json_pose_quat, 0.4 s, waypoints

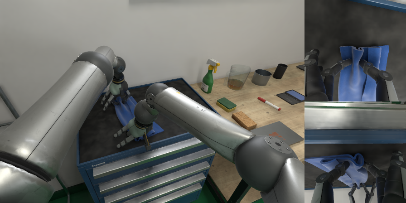R 548 304 980, 28 35 -90, -77 64 1, 21, tips 0 -23 144, 23 93 137, 0 16 146, -23 92 138. L 704 500 981, 9 13 -99, 78 -63 -1, 16, tips 0 18 144, 23 -90 138, 0 -16 145, -23 -90 139. Camera 134 39 1532, 72 34 -61, 43 -90 0
{"right": {"position": [0.548, 0.304, 0.980], "rotation": [0.205, -0.413, 0.882, 0.100], "gripper": 0.021, "thumb": [0.000, -0.023, 0.144], "index": [0.023, 0.093, 0.137], "middle": [0.000, 0.016, 0.146], "ring": [-0.023, 0.092, 0.138]}, "left": {"position": [0.704, 0.500, 0.981], "rotation": [0.038, -0.900, -0.429, -0.066], "gripper": 0.016, "thumb": [0.000, 0.018, 0.144], "index": [0.023, -0.090, 0.138], "middle": [0.000, -0.016, 0.145], "ring": [-0.023, -0.090, 0.139]}}

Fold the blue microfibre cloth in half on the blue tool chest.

{"right": {"position": [0.547, 0.306, 0.983], "rotation": [0.203, -0.412, 0.882, 0.102], "gripper": 0.104, "thumb": [0.000, -0.066, 0.144], "index": [0.023, 0.098, 0.133], "middle": [0.000, 0.058, 0.146], "ring": [-0.023, 0.102, 0.130]}, "left": {"position": [0.705, 0.501, 0.984], "rotation": [0.039, -0.900, -0.429, -0.065], "gripper": 0.082, "thumb": [0.000, 0.052, 0.145], "index": [0.023, -0.102, 0.129], "middle": [0.000, -0.051, 0.146], "ring": [-0.023, -0.103, 0.129]}}
